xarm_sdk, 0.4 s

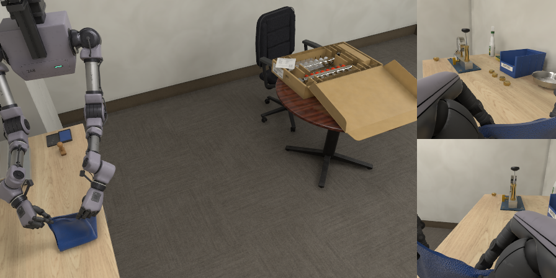R 647 -70 132, 10 63 -77, 99 4 16, 1, tips 15 30 125, 20 46 124, 5 45 63, -12 43 56, -28 40 50. L 654 50 134, 10 -63 -77, -98 5 -17, 1, tips 14 -29 125, 20 -46 124, 5 -45 63, -12 -43 56, -28 -40 51. Base. Camera 1688 396 1322, -74 17 -65, 25 97 -4
right.set_servo_cartesian([646.5, -70.0, 131.6, 168.1, -37.8, 99.7])
right.set_gripper_position(7)
right.move_thumb(15.1, 29.6, 124.6)
right.move_index(20.3, 46.3, 124.1)
right.move_middle(5.0, 44.7, 62.8)
right.move_ring(-11.8, 42.7, 55.6)
right.move_little(-27.7, 40.1, 50.5)
left.set_servo_cartesian([654.4, 49.7, 133.6, -167.8, -37.9, -100.7])
left.set_gripper_position(7)
left.move_thumb(14.5, -29.3, 124.6)
left.move_index(20.3, -45.6, 124.0)
left.move_middle(5.0, -44.6, 62.9)
left.move_ring(-11.8, -42.6, 55.6)
left.move_little(-27.8, -40.3, 50.8)
base.move(0.0, 0.0, 0.0)

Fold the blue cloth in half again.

right.set_servo_cartesian([646.1, -69.5, 130.1, 167.3, -37.6, 100.2])
right.set_gripper_position(0)
right.move_thumb(16.1, 44.2, 120.7)
right.move_index(19.3, 34.4, 119.3)
left.set_servo_cartesian([653.8, 49.3, 131.9, -167.5, -37.9, -100.8])
left.set_gripper_position(0)
left.move_thumb(16.3, -43.3, 120.9)
left.move_index(19.3, -34.8, 119.1)
